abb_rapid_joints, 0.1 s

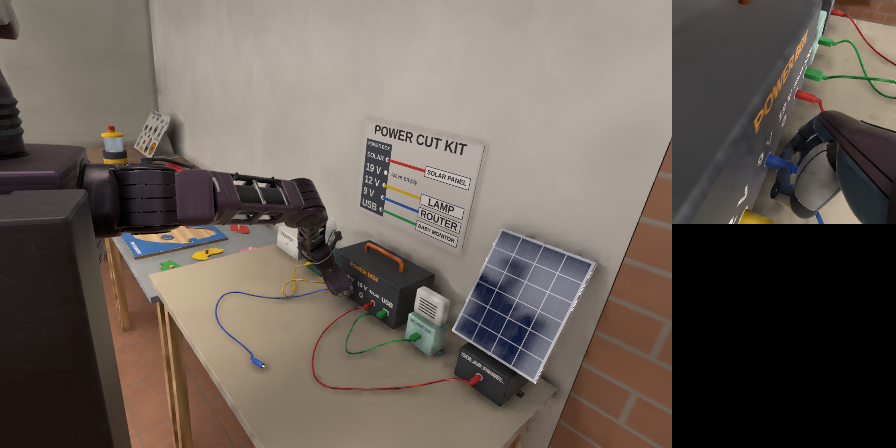R joints 70 65 -121 54 -104 57 4, 371 -630 34, 41 -40 -82, -90 -30 -31, 0, tips 12 30 89, 15 48 92, 6 38 53, -9 36 47, -19 35 43. Torso joints 781. Base. Camera -529 -227 639, 86 -34 -37, -34 -94 8
MoveAbsJ [69.6,64.9,-120.7,54.2,-104.5,56.6,3.5], vmax, fine, tool0;
g_MoveTo 0.5;
Set_thumb [12.3,29.9,89.5];
Set_index [15.2,48.2,92.0];
Set_middle [5.6,37.8,52.7];
Set_ring [-8.7,36.2,47.4];
Set_little [-18.7,34.7,42.8];
Set_torso [781.3];
Set_base [0.0,0.0,0.0];

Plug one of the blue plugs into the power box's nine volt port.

MoveAbsJ [70.1,65.8,-121.0,56.5,-105.9,56.8,5.1], vmax, fine, tool0;
g_MoveTo 0.0;
Set_thumb [18.1,50.3,75.9];
Set_index [20.4,26.3,75.3];
Set_middle [5.5,37.3,53.1];
Set_ring [-8.8,36.3,47.2];
Set_little [-17.7,34.2,43.1];
Set_base [0.1,-0.1,0.0];
